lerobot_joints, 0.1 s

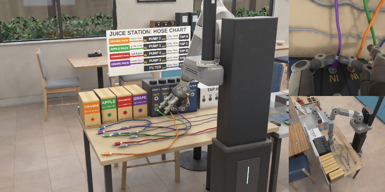R joints 20 67 17 107 -19 3 -94, 559 31 846, 13 23 -96, -15 97 21, 7, tips 0 -17 158, 30 94 176, 0 13 160, -30 107 171. Torso joints 979. Base. Camera -1181 764 1508, 92 -28 -29, -30 -96 -2
{"j1.pos": 19.8, "j2.pos": 66.7, "j3.pos": 17.1, "j4.pos": 107.1, "j5.pos": -19.4, "j6.pos": 3.2, "j7.pos": -93.6, "grip.pos": 5, "thumb_x.pos": 0.0, "thumb_y.pos": -17.3, "thumb_z.pos": 157.7, "index_x.pos": 30.3, "index_y.pos": 93.9, "index_z.pos": 176.0, "middle_x.pos": 0.0, "middle_y.pos": 13.4, "middle_z.pos": 160.3, "ring_x.pos": -30.3, "ring_y.pos": 107.2, "ring_z.pos": 170.8, "t1.pos": 978.7, "forward.pos": 0.0, "left.pos": 0.0, "turn_left.pos": 0.0}

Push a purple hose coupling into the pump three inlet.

{"j1.pos": 19.5, "j2.pos": 66.4, "j3.pos": 16.8, "j4.pos": 107.6, "j5.pos": -19.0, "j6.pos": 1.1, "j7.pos": -93.1, "grip.pos": 0, "thumb_x.pos": 0.0, "thumb_y.pos": -0.8, "thumb_z.pos": 147.6, "index_x.pos": 30.3, "index_y.pos": 94.0, "index_z.pos": 175.9, "middle_x.pos": 0.0, "middle_y.pos": -13.5, "middle_z.pos": 141.6, "ring_x.pos": -30.3, "ring_y.pos": 106.3, "ring_z.pos": 171.3, "t1.pos": 978.6, "forward.pos": 0.0, "left.pos": 0.0, "turn_left.pos": 0.0}
